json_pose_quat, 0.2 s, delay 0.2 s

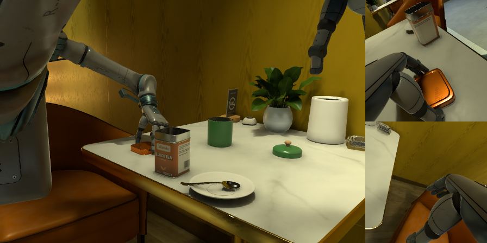R 514 -249 1047, 0 0 -100, 99 -15 0, 93, tips 15 -10 122, 21 103 119, 4 105 123, -13 105 119, -28 102 98. L 445 386 767, -28 -9 -96, -31 95 0, 78, tips 15 2 122, 25 -91 122, 6 -92 123, -9 -31 78, -18 -32 70. Camera 107 -544 1058, 44 88 -21, 90 -44 2
{"right": {"position": [0.514, -0.249, 1.047], "rotation": [0.000, 0.759, 0.652, 0.000], "gripper": 0.093, "thumb": [0.015, -0.010, 0.122], "index": [0.021, 0.103, 0.119], "middle": [0.004, 0.105, 0.123], "ring": [-0.013, 0.105, 0.119], "little": [-0.028, 0.102, 0.098]}, "left": {"position": [0.445, 0.386, 0.767], "rotation": [0.145, 0.153, -0.977, 0.023], "gripper": 0.078, "thumb": [0.015, 0.002, 0.122], "index": [0.025, -0.091, 0.122], "middle": [0.006, -0.092, 0.123], "ring": [-0.009, -0.031, 0.078], "little": [-0.018, -0.032, 0.070]}}

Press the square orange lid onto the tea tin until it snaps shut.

{"left": {"position": [0.445, 0.387, 0.770], "gripper": 0.061, "thumb": [0.017, -0.038, 0.117], "index": [0.022, -0.068, 0.123], "middle": [0.006, -0.073, 0.121], "ring": [-0.009, -0.030, 0.073], "little": [-0.016, -0.031, 0.065]}}
